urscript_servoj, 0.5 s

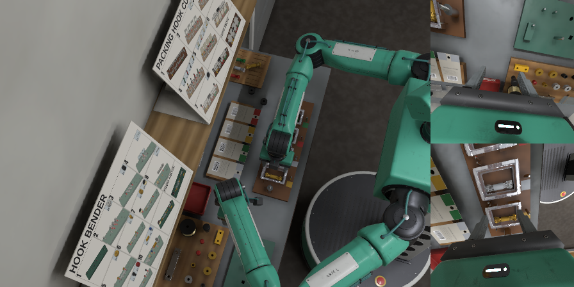R joints 73 12 -90 103 73 -90 0, 464 53 53, 0 -1 -100, -100 -1 0, 67. L joints 84 54 -91 107 -95 85 -126, 561 282 118, 0 0 -100, -1 100 0, 74. Torso joints 598. Base. Camera 387 742 1755, 17 -38 -91, -95 -31 -4
servoj([1.2709, 0.2177, -1.5760, 1.8034, 1.2666, -1.5784, 0.0031]) # right
rq_move(101) # right
servoj([1.4622, 0.9477, -1.5816, 1.8662, -1.6615, 1.4898, -2.2075]) # left
rq_move(84) # left
set_torso([0.598])
set_base([0.000, 0.000, 0.0000])

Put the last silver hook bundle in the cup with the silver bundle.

servoj([1.3380, 0.3417, -1.6106, 1.7355, 1.3013, -1.6485, -0.1674]) # right
rq_move(94) # right
